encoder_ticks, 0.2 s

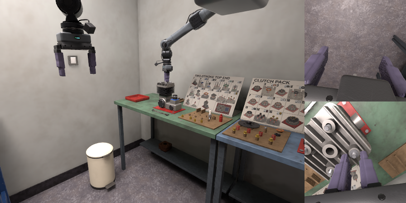R joints 74 24 -113 36 -60 14 -130, 605 -359 227, 0 0 -100, 85 -52 0, 20. L joints 8 84 -22 117 -80 -11 118, 325 458 361, 0 0 -100, 0 -100 0, 94. Torso joints 698. Base. Camera -265 686 403, 68 -68 -25, -71 -70 -1
2891,2321,763,2454,1364,2207,566,20,2142,3008,1797,3381,1135,1920,3387,94,698,0,0,2048

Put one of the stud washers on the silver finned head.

2891,2322,764,2454,1364,2207,566,29,2142,3008,1797,3381,1135,1920,3387,94,698,0,0,2048
